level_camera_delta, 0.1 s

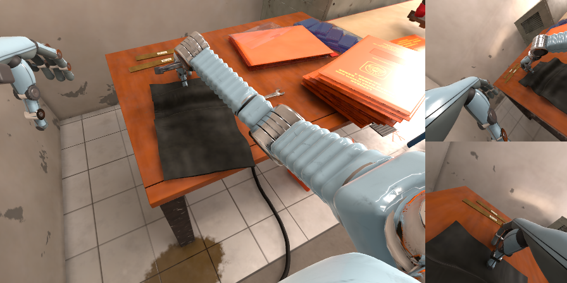R -103 456 640, 0 100 0, -25 0 97, 41, tips 16 60 128, 25 117 127, 6 118 127, -11 118 122, -27 121 106. L -293 254 307, 0 100 0, 13 0 -99, 108, tips 16 -23 126, 25 -155 127, 7 -155 127, -11 -156 122, -28 -156 103. Camera 477, 0 79 62, 100 0 0

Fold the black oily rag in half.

R501511500500500500501t500500500i500500501m500500501r500500500l500500500 L500500500
